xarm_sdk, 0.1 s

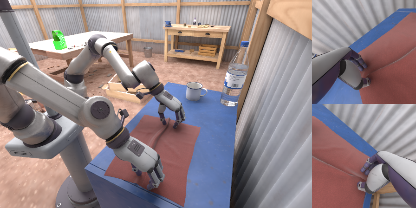R 587 -375 18, 0 0 -100, 96 -27 0, 32, tips 17 27 137, 25 76 138, 6 76 138, -14 76 134. L 649 -121 17, 1 -1 -100, -97 26 -1, 32, tips 17 -27 137, 25 -76 138, 5 -76 137, -14 -76 134. Camera 658 -655 463, -11 83 -54, 99 12 -2
right.set_servo_cartesian([586.5, -375.4, 17.7, 180.0, 0.1, 74.5])
right.set_gripper_position(257)
right.move_thumb(16.6, 27.3, 136.7)
right.move_index(24.7, 75.8, 138.0)
right.move_middle(5.5, 75.6, 138.0)
right.move_ring(-14.0, 76.3, 133.9)
left.set_servo_cartesian([649.1, -120.6, 16.5, -179.4, -0.2, -104.8])
left.set_gripper_position(260)
left.move_thumb(16.5, -27.1, 136.8)
left.move_index(24.7, -76.0, 137.8)
left.move_middle(5.5, -75.9, 137.5)
left.move_ring(-14.0, -76.2, 133.9)

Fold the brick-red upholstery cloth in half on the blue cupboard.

right.set_servo_cartesian([588.8, -375.6, 14.7, 179.9, 0.0, 74.5])
right.set_gripper_position(258)
right.move_thumb(16.8, 27.3, 136.7)
right.move_index(24.9, 75.9, 138.0)
right.move_ring(-14.4, 75.9, 133.8)
left.set_servo_cartesian([652.2, -121.3, 12.5, -179.3, -0.2, -104.8])
left.move_thumb(16.8, -27.3, 136.8)
left.move_index(24.3, -77.0, 138.5)
left.move_middle(5.5, -75.3, 137.3)
left.move_ring(-14.4, -76.3, 133.9)
